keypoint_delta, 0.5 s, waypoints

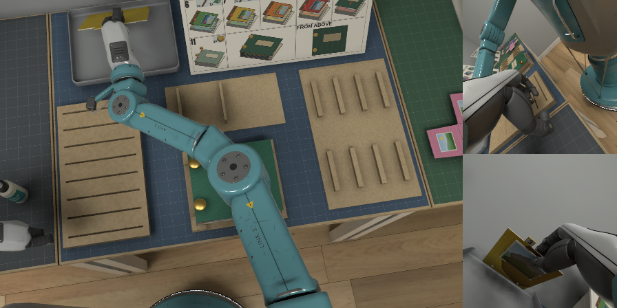R -248 868 565, -13 59 80, -9 -81 58, 0, tips 16 40 124, 21 53 126, 5 54 125. L -387 886 93, 0 100 0, -99 0 -15, 23, tips 16 -20 106, 17 -73 107, 6 -44 74. Base. Camera 979, 0 95 30, 100 0 0

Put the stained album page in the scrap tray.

R500510503499500500499500500t508541475i497471483m500486492 L500500500496500500505500501t500500500i500500500m500500500
